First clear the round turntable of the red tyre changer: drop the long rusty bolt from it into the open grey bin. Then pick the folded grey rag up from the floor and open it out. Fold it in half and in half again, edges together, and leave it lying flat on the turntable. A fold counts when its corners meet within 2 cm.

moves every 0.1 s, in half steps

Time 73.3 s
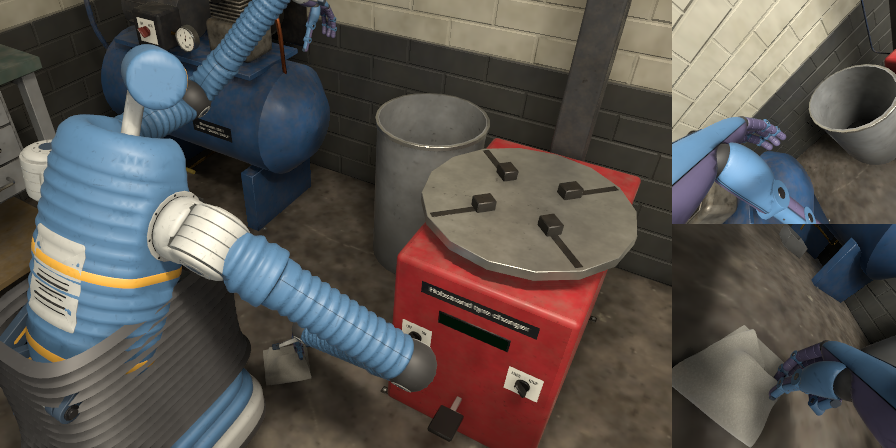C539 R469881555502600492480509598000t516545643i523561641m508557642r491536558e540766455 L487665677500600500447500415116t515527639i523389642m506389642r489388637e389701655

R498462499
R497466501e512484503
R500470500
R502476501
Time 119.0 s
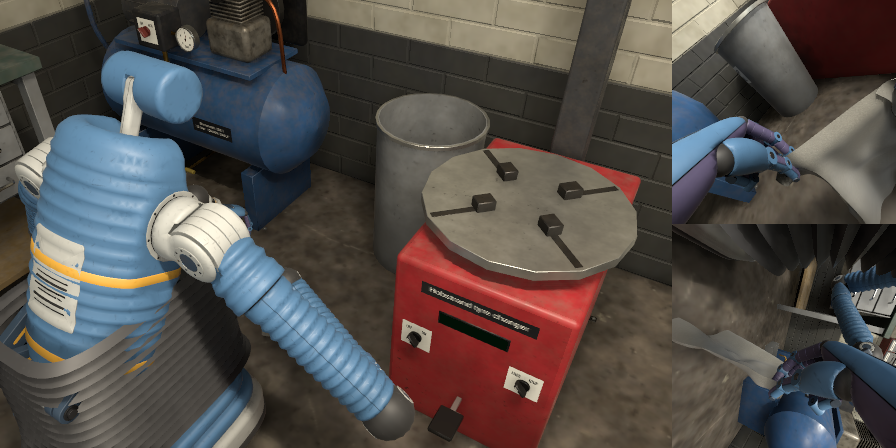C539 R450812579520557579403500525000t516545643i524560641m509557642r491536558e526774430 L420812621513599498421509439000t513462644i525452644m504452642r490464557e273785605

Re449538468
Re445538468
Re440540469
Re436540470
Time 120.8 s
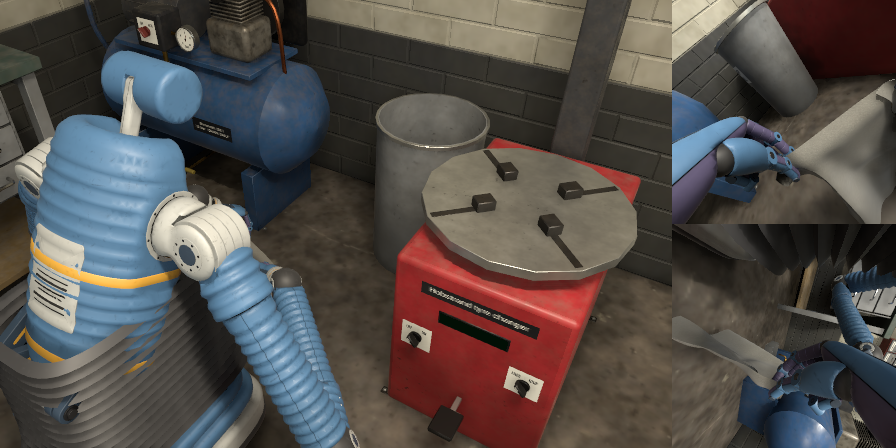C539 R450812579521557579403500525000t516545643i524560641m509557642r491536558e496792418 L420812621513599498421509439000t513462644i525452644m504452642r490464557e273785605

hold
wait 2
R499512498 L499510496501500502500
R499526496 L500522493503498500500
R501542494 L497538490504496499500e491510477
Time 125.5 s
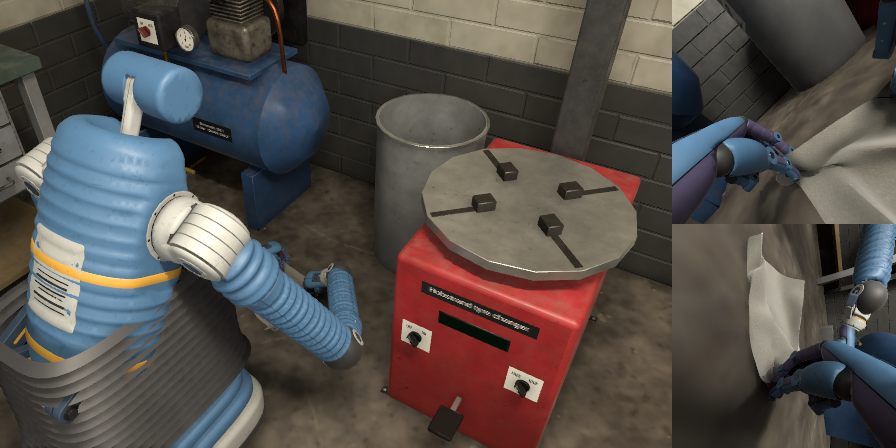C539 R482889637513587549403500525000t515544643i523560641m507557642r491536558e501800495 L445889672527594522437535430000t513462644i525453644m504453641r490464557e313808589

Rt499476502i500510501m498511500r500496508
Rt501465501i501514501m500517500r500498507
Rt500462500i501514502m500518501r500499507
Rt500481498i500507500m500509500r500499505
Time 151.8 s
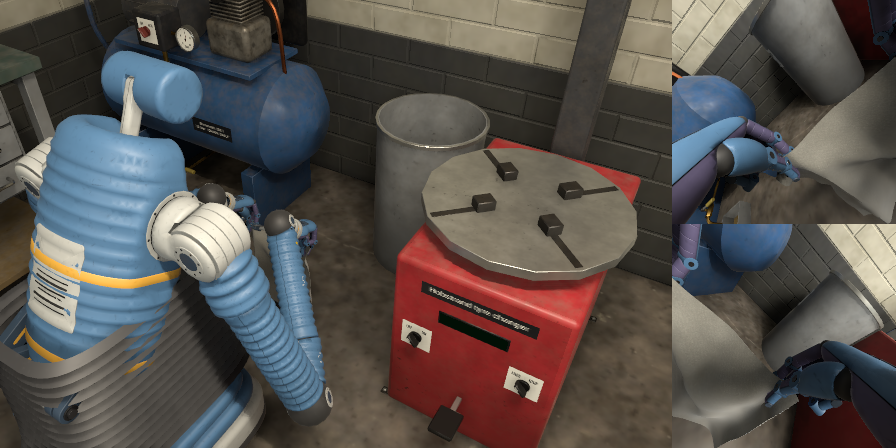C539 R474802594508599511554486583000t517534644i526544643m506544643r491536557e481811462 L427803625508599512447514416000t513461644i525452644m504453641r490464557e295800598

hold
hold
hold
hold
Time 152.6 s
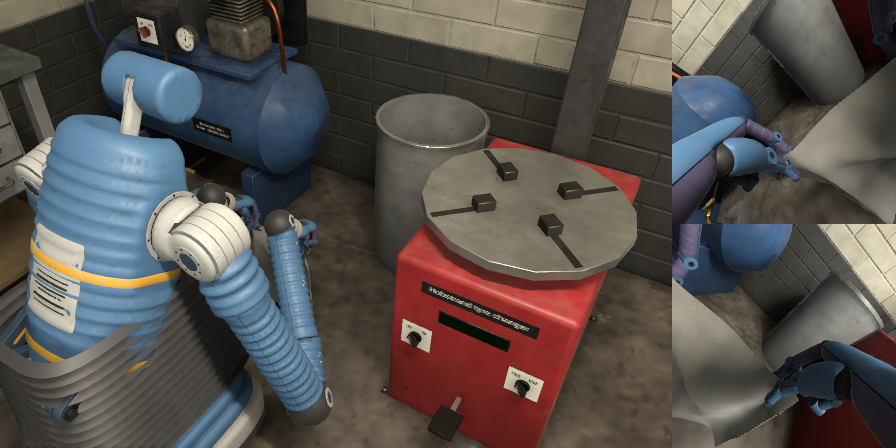C539 R474802594508599511554486583000t517534644i526544643m506544643r491536557e481811462 L427803625508599512447514416000t513461644i525452644m504453641r490464557e295800598

hold
hold
hold
hold
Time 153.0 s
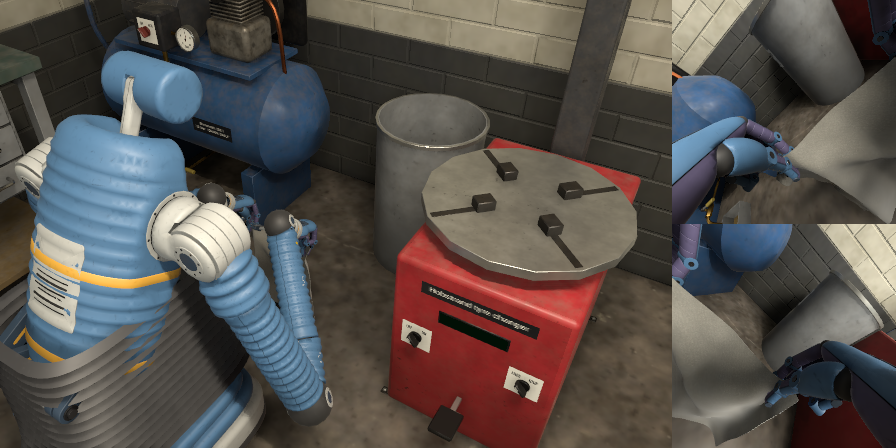C539 R474802594508599511554486583000t517534644i526544643m506544643r491536557e481811462 L427803625508599512447514416000t513461644i525452644m504453641r490464557e295800598

hold
hold
hold
hold
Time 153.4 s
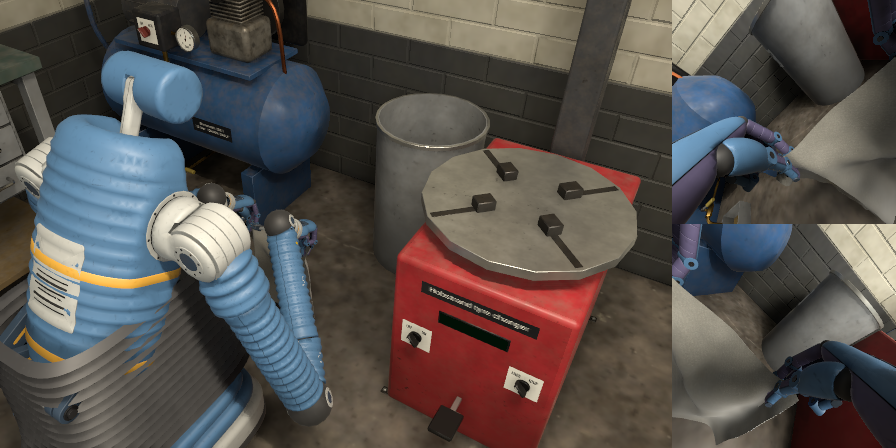C539 R474802594508599511554486583000t517534644i526544643m506544643r491536557e481811462 L427803625508599512447514416000t513461644i525452644m504453641r490464557e295800598

hold
hold
hold
hold
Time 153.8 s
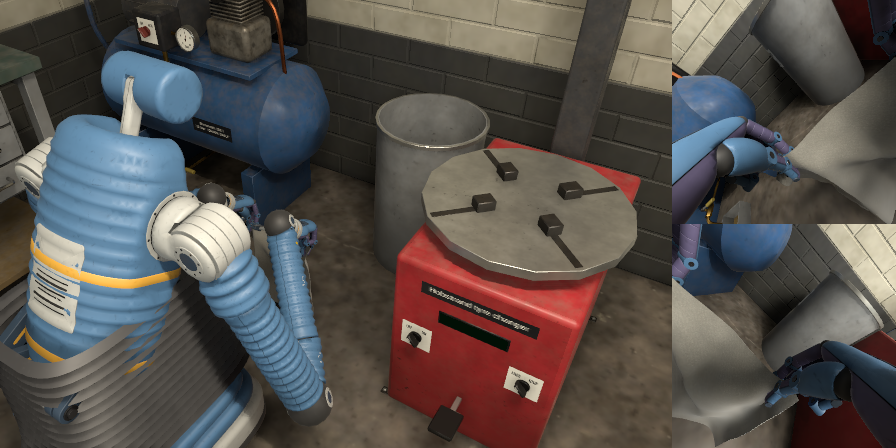C539 R474802594508599511554486583000t517534644i526544643m506544643r491536557e481811462 L427803625508599512447514416000t513461644i525452644m504453641r490464557e295800598

hold
hold
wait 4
R501496502499500496500 L497496500501500504500
R503498500497502492500 L497496500503498508500
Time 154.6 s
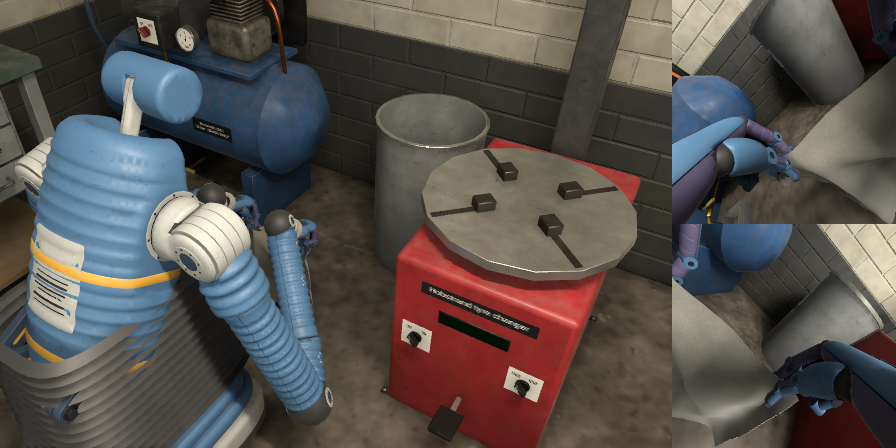C539 R474802595509599511553486583000t517534644i526544643m506544643r491536557e481811463 L427803625507599512447514416000t513461644i525452644m504453641r490464557e295800598

R502498499496502491500 L497496500506498508500
R502500496494502492500 L497498500506498508500
R503498498494502492500 L498496501506498508500
R503498498495502494500 L498496501503500508500
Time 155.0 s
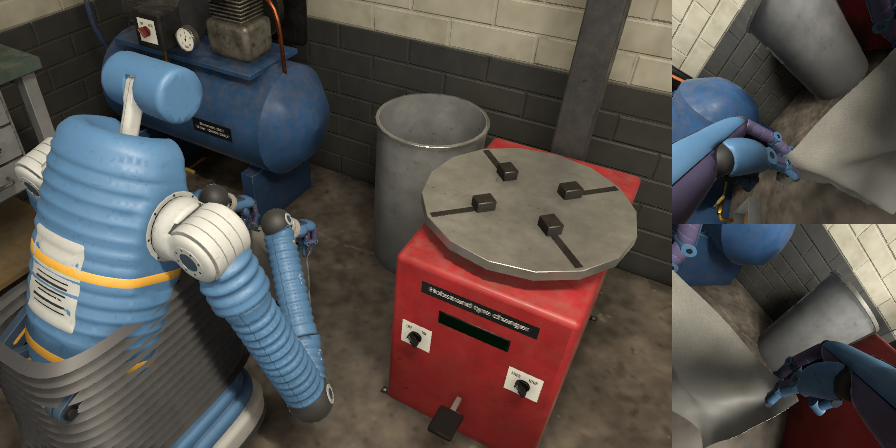C539 R475802594515599507554486583000t517534644i526544643m506544643r491536557e482811465 L426803626501599516448514416000t513461644i525452644m504453641r490464557e298800599

R502498499498500494500
L500498500501500502500
L500498500
hold
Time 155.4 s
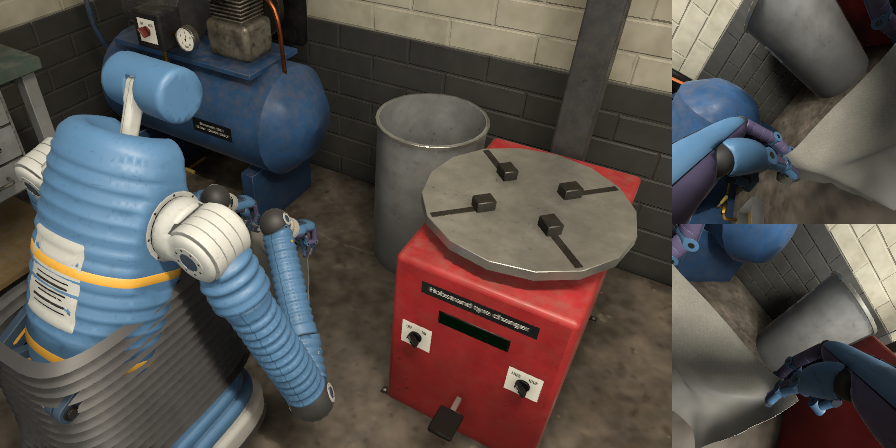C539 R475802594517598506553486583000t517534644i526544643m506544643r491536557e482811465 L426803626499599517447514416000t513461644i525452644m504453641r490464557e299800599

hold
hold
hold
hold
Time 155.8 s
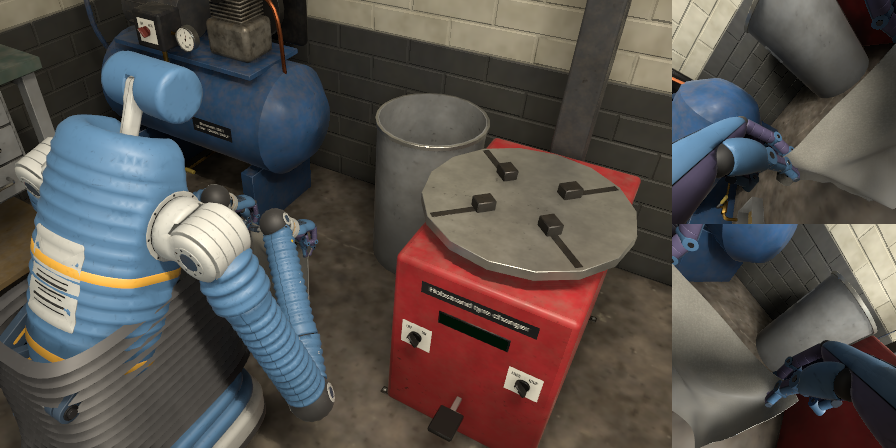C539 R475802594517598506553485583000t517534644i526544643m506544643r491536557e482811465 L425803626499599517447514416000t513461644i525452644m504453641r490464557e299800599

hold
hold
hold
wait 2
R500498500500500503500 L499496498503496500500
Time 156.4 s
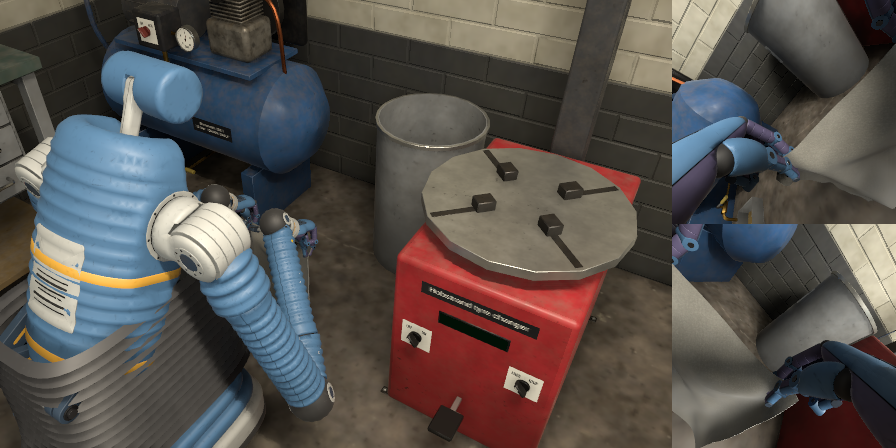C539 R475802594517598506553485583000t517534644i526544643m506544643r491536557e482811465 L425803626499599517447514416000t513461644i525452644m504453641r490464557e299800599

R500498500501500504500 L499496498508492501500
R502496499503500508500 L500498497511490502500
R502496499504498509500 L500498497512488503500
R502496499504498509500 L500498497514486502500t506457487
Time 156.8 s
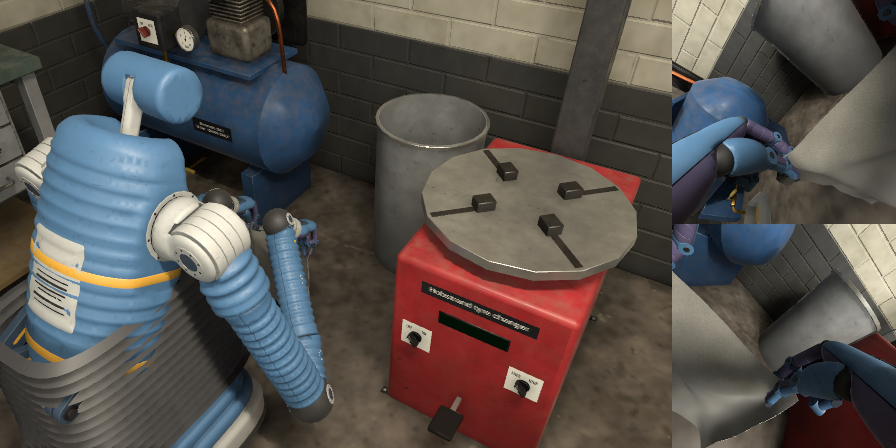C539 R475802594512599508554487583000t517534644i526544643m506544643r491536557e482811464 L425803626496597523453519414000t513461644i525452644m504453641r490464557e301802598

R500498497504500509500 L500496497515486504500e519506496
R500498497504500509500 L500498497515486504500e519506499
R502498499504500509500 L500498497515486504500
R502498499504498509500 L499500496515486504500
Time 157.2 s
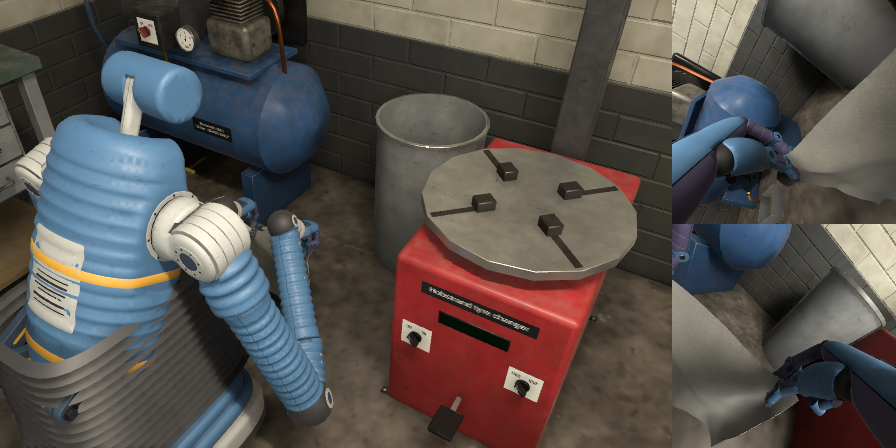C539 R475803594505599511554488583000t517534644i526544643m506544643r491536557e481811462 L425803626492594533461527412000t513462643i525453644m504453641r490464557e305803597

R503494498504498509500 L500498497514486502500
R503494498504498509500 L500498497514488502500
R502498499503500508500 L500498497511490502500
R502498499502500506500 L500498497508492501500e515508487
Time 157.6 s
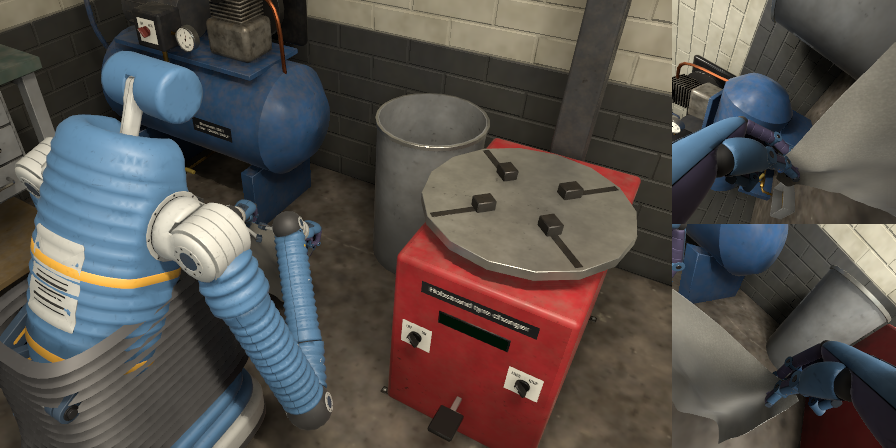C539 R475803594499599514554489584000t517534644i526544643m506544643r491536557e481811460 L425803626487590541469535412000t513462643i525453644m504453641r490464557e308805595

L500498497506494501500e512512479
R502496499501500502500 L499498498504496502500e508510484
L500496500
hold
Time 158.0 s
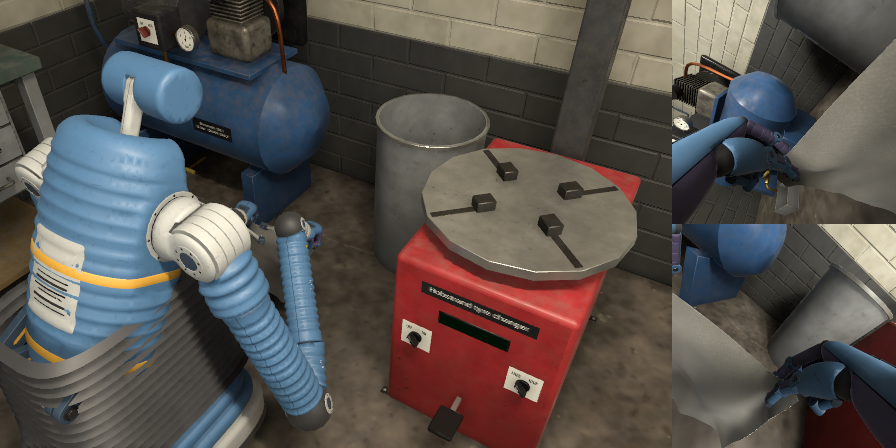C539 R476803594497599514554490584000t517534644i526544643m506544643r491536557e481811459 L425803626485589543471537412000t513462643i525453643m504453641r490464557e310807592

hold
hold
hold
hold
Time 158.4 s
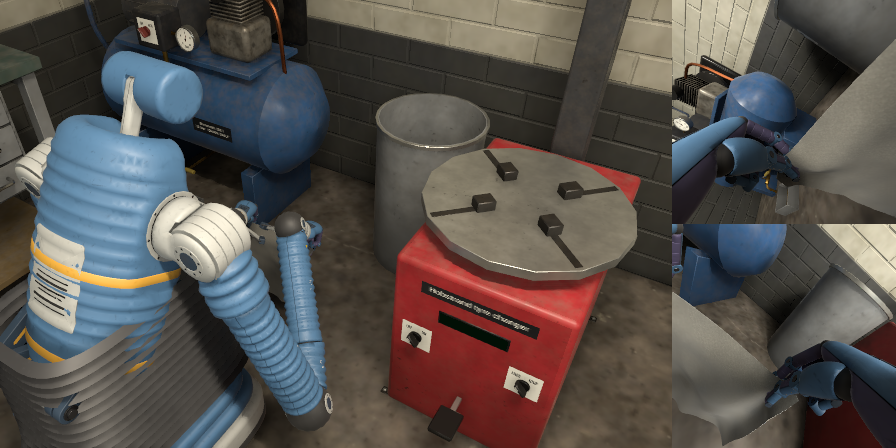C539 R476803594497599514554489584000t517534644i526544643m506544643r491536557e481811459 L425803626485589543471538412000t513462643i525453644m504453641r490464557e310807592

hold
hold
hold
hold
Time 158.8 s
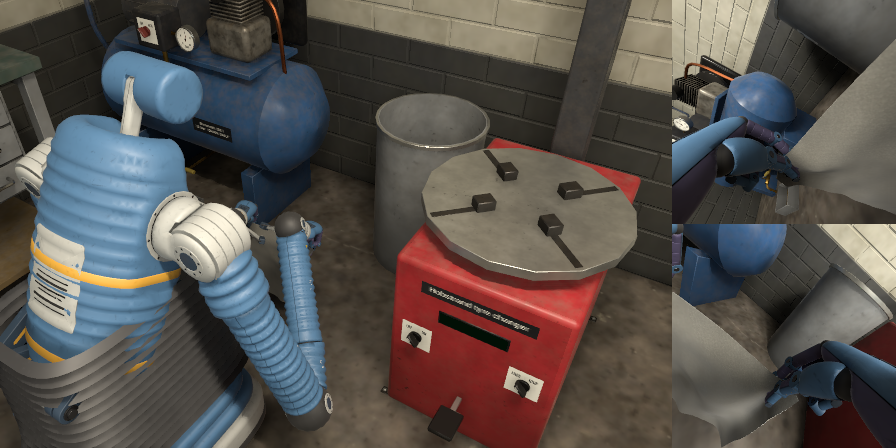C539 R476803594497599514554489584000t517534644i526544643m506544643r491536557e481811459 L425803626485589543471538412000t513462643i525453644m504453641r490464557e310807592

hold
hold
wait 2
R502506503500492500500e520490493 L496506491499494498500e507516463
R507514507500484500500 L493514480499486498500e516532427
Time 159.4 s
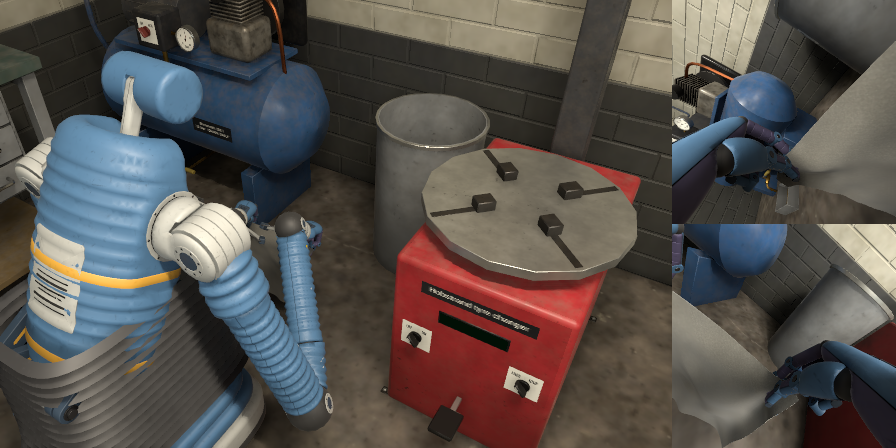C539 R476803594497599514552489585000t517534644i526544643m506544643r491536557e482811459 L425803626485589542473537411000t513462643i525453644m504453641r490464557e310808590

R511518509500480500500 L492518471500484500500e523538409
R510516510500482500500 L493516473500484500500e526534410
R511516509500482500500 L493516473500484500500e526530407
R511516509500480500500 L493518473500484500500e526526407
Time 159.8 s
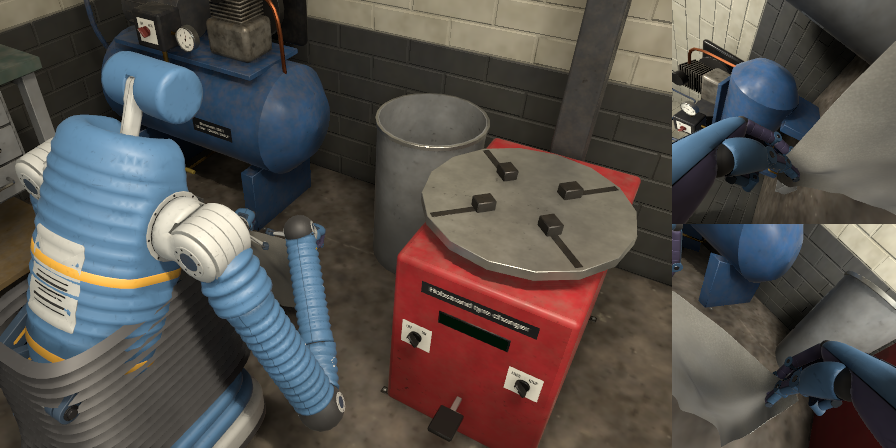C539 R478807596496599513540490591000t517534644i526544643m506544643r491536557e489807457 L423807620481590539483536408000t513462643i525453644m504453641r490464557e314815570

R510518510498480501500 L493518473500484500500e528522406
R505516511500482503500 L496518474500484500500e530518409
R507516510501482502500t503544489 L497516472500484500500e528510430
R506516508500480500500i491481489 L498518474500482500500e522506455
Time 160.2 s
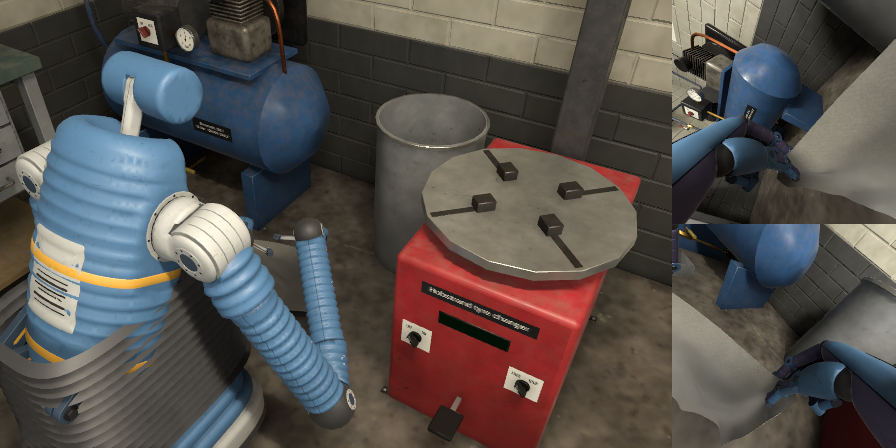C539 R480812598493599512527491596000t516535644i526544643m506544643r491536557e496804456 L421812614476590536494536407000t513461643i525453644m504453641r490464557e319819552

R504518509500480500500 L498518477499482498500
R503518510500482500500 L498516477497484500500
R503520510500484500500 L499518478498486501500i492523488
R503520510500486500500i492480488 L500522483500488500500e503500500
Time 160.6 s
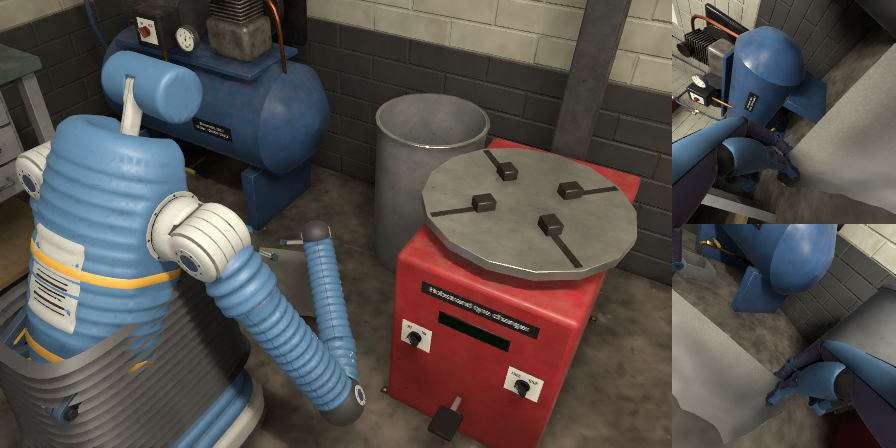C539 R480816600492599510514491599000t516535644i525544643m506544643r491536557e501801456 L421816609472591532505535406000t514462643i525453644m504453641r490464557e323819546

R503524510500488500500 L499526488e494500509
R503528510 L499530496499496498500m501518490e492500503
R501532509501496502500 L500536500
R501532509 L499536508500500497500t505456487
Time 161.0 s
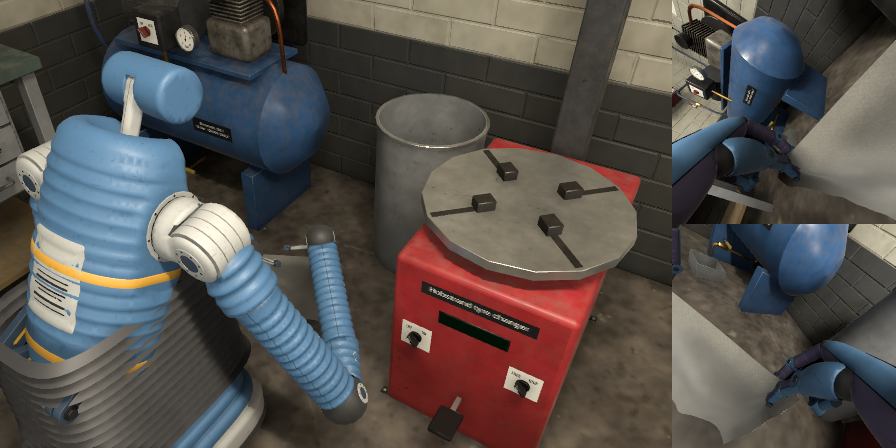C539 R481823603491599509508491599000t516535644i524544643m506544643r491536557e502801456 L421823608472591530509534406000t514462643i527454643m505453641r490464557e322819546

R501534514500500500500 L498538514500502497500m499519489
R501534519 L499536518500504497500
R500534527 L500536524500504497500
R499536536 L502536530499504496500e486498515
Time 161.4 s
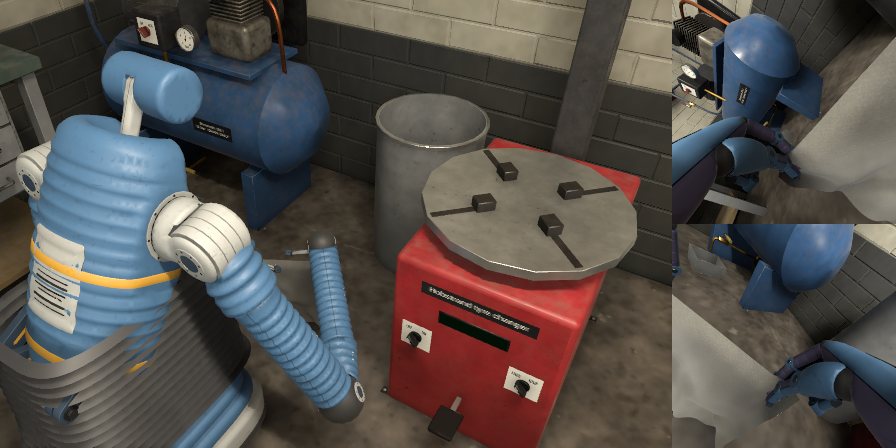C539 R481831607491599509508492599000t516535644i524544643m506544643r491536557e500802459 L421831612474591531508534406000t515462643i527455643m507453641r490464557e319819546

R499536543499498498500 L501538536499504496500e485496521
R501536546 L501538542498504494500e486496522
R500536547500498497500 L500536544498504494500t505455487
R499540543 L500536544498504494500
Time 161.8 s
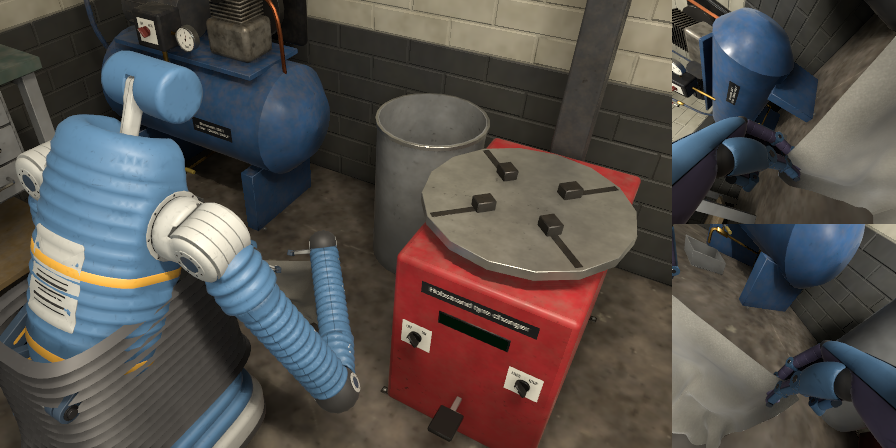C539 R482839616491599508507492599000t516535644i524544643m506544643r491536557e498804468 L422840620478593530506533406000t514462643i527455643m507453642r490464557e317818551

R499538543499498498500 L501534542499506496500
R500538544 L501534542498506494500m497520488
R501536546499500498500 L500538544498504494500
R500536544500498497500 L501540546498504494500e492496526
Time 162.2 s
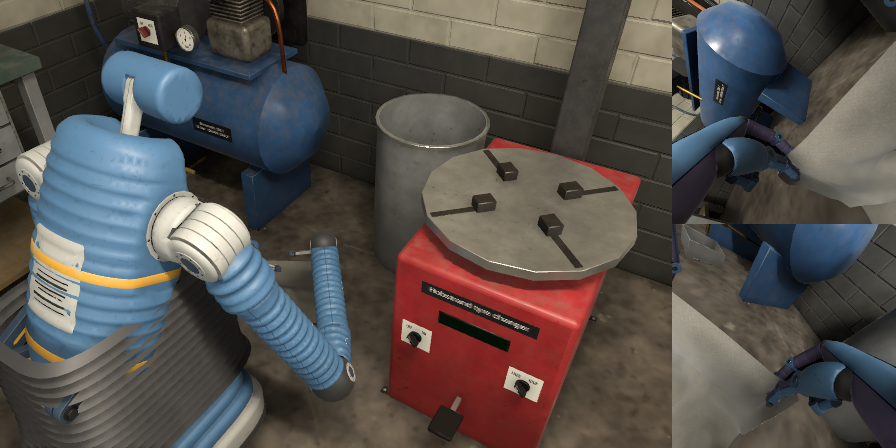C539 R482848625492599507506494600000t516535644i524544643m506544643r491536557e495806477 L423848629482594530504531405000t514461643i527456643m508452642r490464557e315818554

R503538542500498497500 L501540546499504496500
R505538541499498498500 L500538547500504493500e499500508
R506538543 L498538546498504494500e501500502
R504538546500500497500 L498538546498506494500
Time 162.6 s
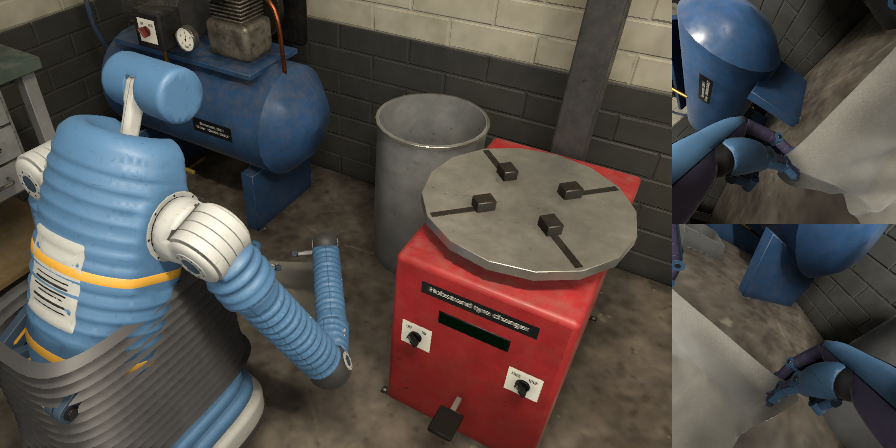C539 R483857634493600506505495600000t516535644i524544643m506544643r491536557e493806486 L423857639486595529502529404000t513461643i526456643m508451643r490464557e315818557

R502538548 L501536546496506495500
R500538547500498497500 L501538549495506494500
R501538546500498497500 L500536552495506494500
R502534548502500496500 L499534553494506495500m497522487
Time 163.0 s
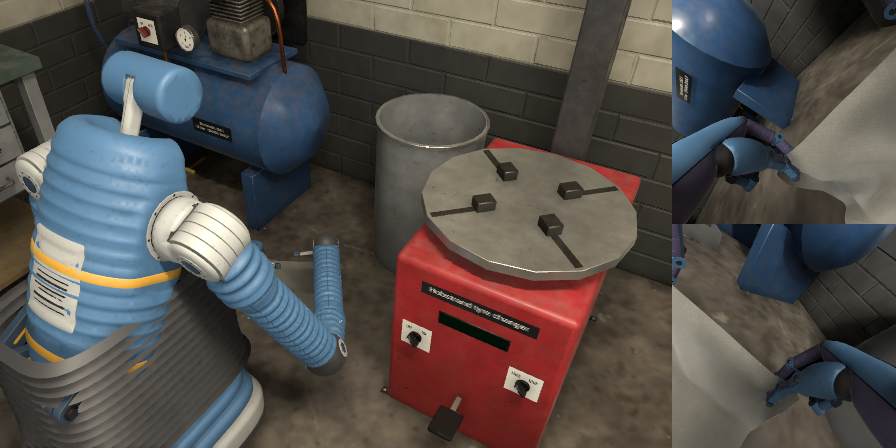C539 R484866644495600506504495600000t516535644i524544643m506544643r491536557e490805496 L424866649490596526499526403000t513461643i526456643m508451643r490464557e315817562

R505536544502500496500 L498534551494506495500
R504534546502498496500 L499534550494506495500e500492537
R504538546502498496500 L502534550494506495500
R502538548 L503534552494506495500
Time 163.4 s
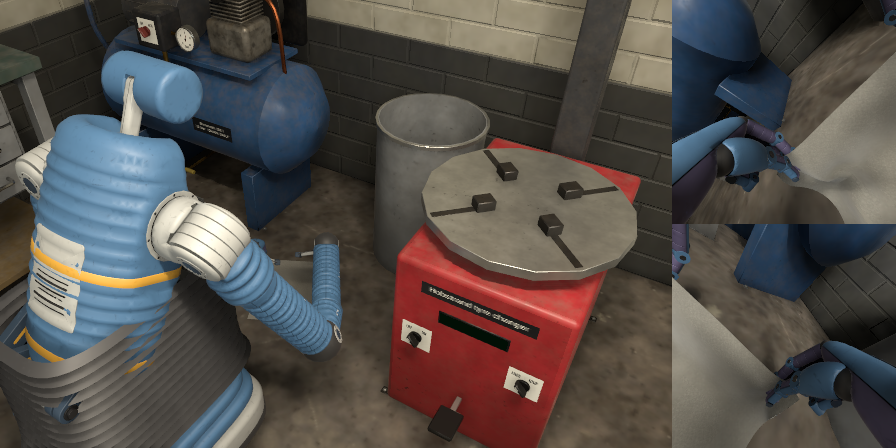C539 R485874654497600506503494600000t516535644i524544643m506544643r491536557e487804507 L425874659494597521496521402000t513461643i526456643m506451643r490464557e317815569

R501538542502500496500 L501534549494506495500
R499532540 L499532543494506495500
R499528533 L499526536495506496500
R500520530503500498500 L498522531495504496500
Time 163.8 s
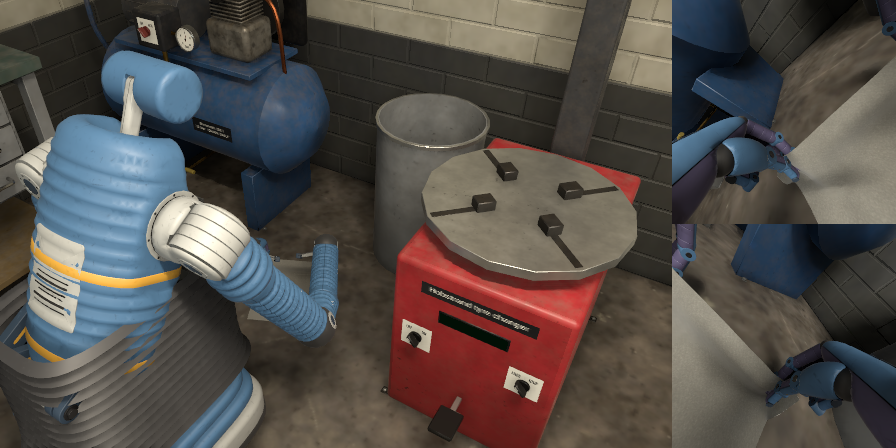C539 R486882662499600507503493600000t516535644i524544643m506544643r491536557e483802517 L426881668498599517493517402000t512461643i526456643m506451643r490464557e319814575

R499516523 L499518526493504497500
R498514521 L499514523493504497500
R502510520502500499500 L500514520495504496500e500492524
R502512520 L500516520495504496500
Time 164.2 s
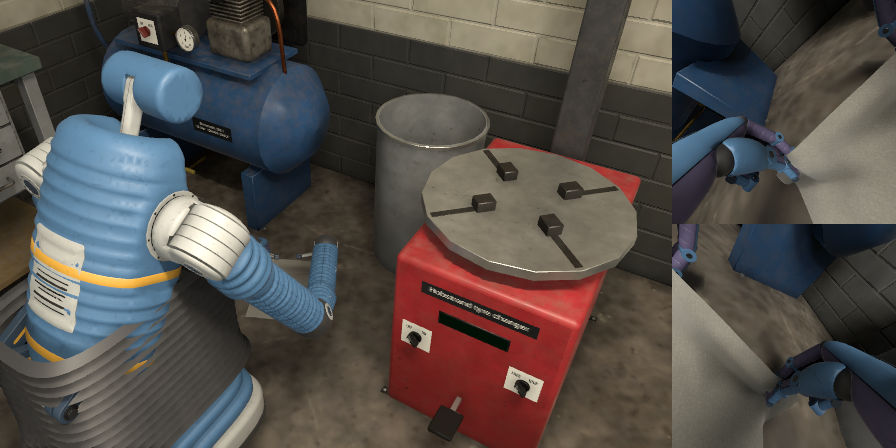C539 R486886667500600508503492600000t516535644i524544643m506544643r491536557e481800523 L426886673500599512490512401000t512461643i526456643m506451643r490464557e320813579

R501514519502500499500 L498514521494504499500
R501514519502500496500 L499512518494504499500
L498506511
R501500504t503544489 L498502504
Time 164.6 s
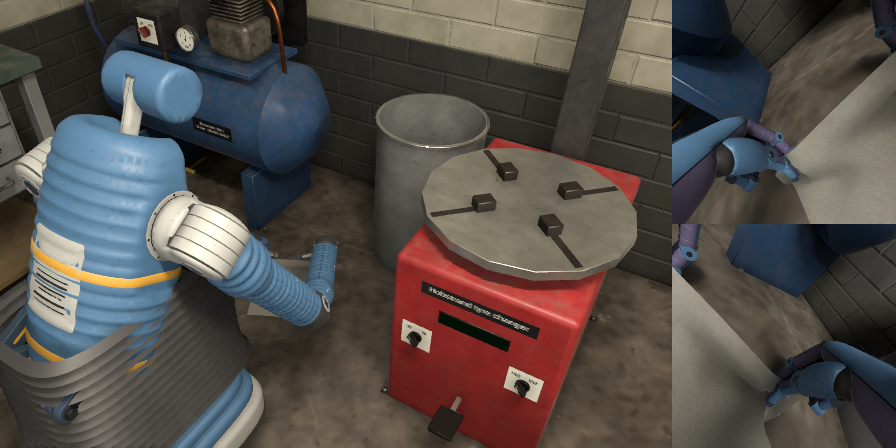C539 R486889671501600509503491600000t516535644i524544643m506544643r491536557e479799528 L426889676501600509488509401000t512461643i526456643m506451643r490464557e321811583

hold
hold
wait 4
R500496503t503537491i494484490m499482488r500499501 L500498503t506462490i492516491m499518489r500501501
R500496507t500511500i499502497m500502496r500498506 L499498506t504490500i497498497m500500496r501502505
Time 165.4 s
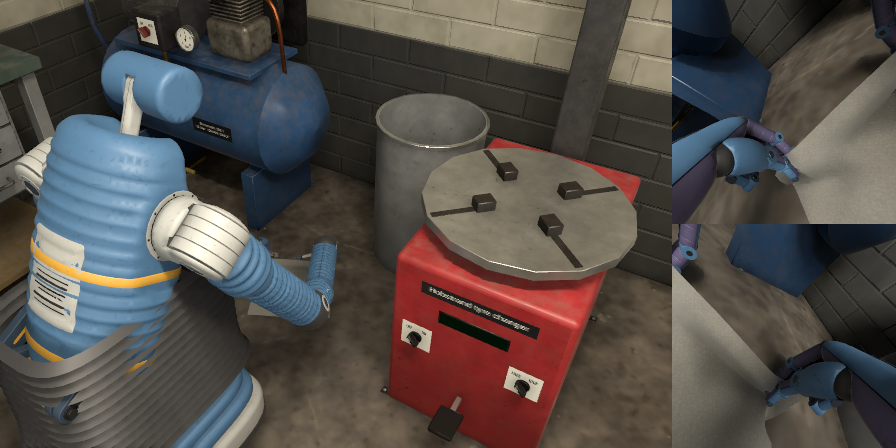C539 R486889671501600509503491600000t516536644i525545643m506545643r491536557e479799529 L426889677501600509488509401000t512461643i526456643m505451643r490464557e321811583

R503494510t499481501i500523500m501519499 L501498509t503522502i500477500m501480499r501505509
R503494510t499469500i498531500m501525499r500496509 L503498510t503533501i500469501m502479499r501502508
R501496512t499463498i497525499m500526499r500497508 L501494512t502539499i498471499m501476499r500501507
R499494513t500482498i499514499m500517500r500499506 L501492514t500519498i497485499m500487500r500500505
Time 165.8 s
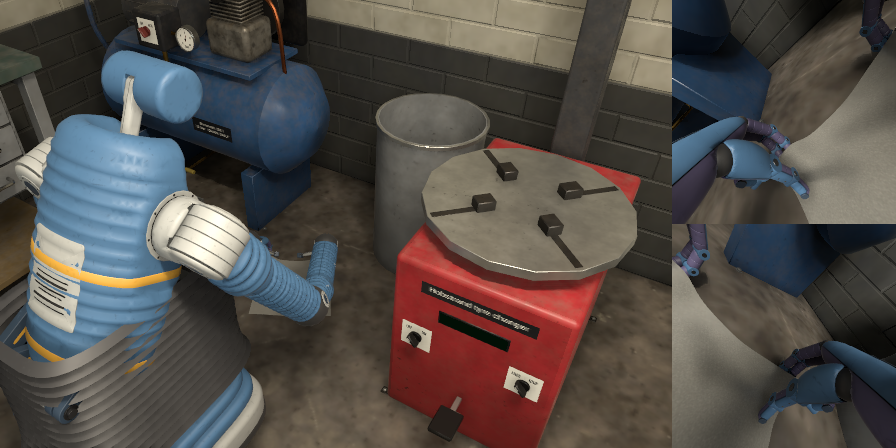C539 R486889673501600509503491600048t515509644i524574643m506570642r491531567e478797531 L426889679501600509488509401048t515490644i526426643m506429642r491468567e322811584

R499490516t500496499i500503499m500508500r500500503 L501492514t500505499i498496499m500494500
R499490516 L499490516499500498500t500498500
R501488514 L499488516m500501500
R501484514m500499500 L499484516i500501500
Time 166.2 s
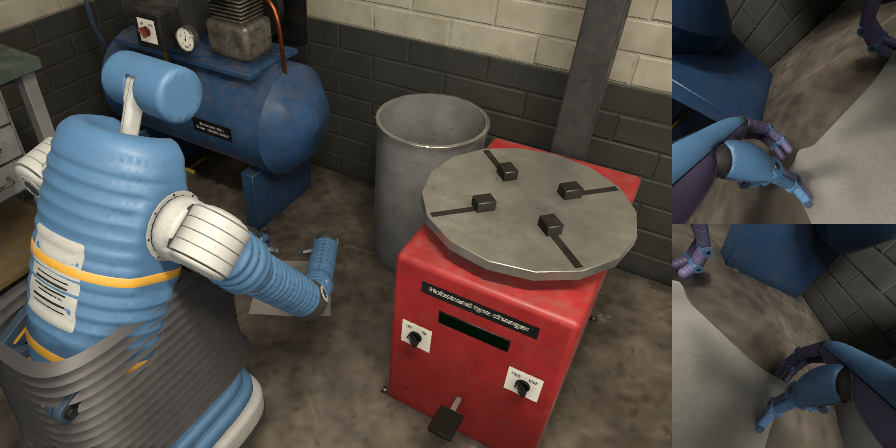C539 R487888677501600509503491600057t515505643i524577642m506578642r491531570e478795535 L427888682501600508488508401057t515494644i524422642m506423642r491468570e322810586

R502478513 L501480512
R500476510 L500478510
R503478508 L501478509
R502480506 L502480506
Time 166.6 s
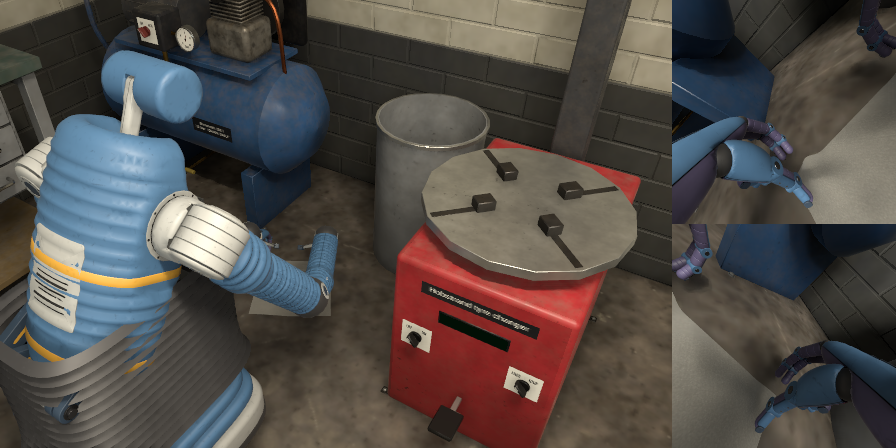C539 R487884679501600509503491600057t515505643i524577642m506577642r491531570e478794536 L427885684501600508488508401056t515494644i524423642m506423642r491468570e322810588

L502486503
R500492500
hold
hold
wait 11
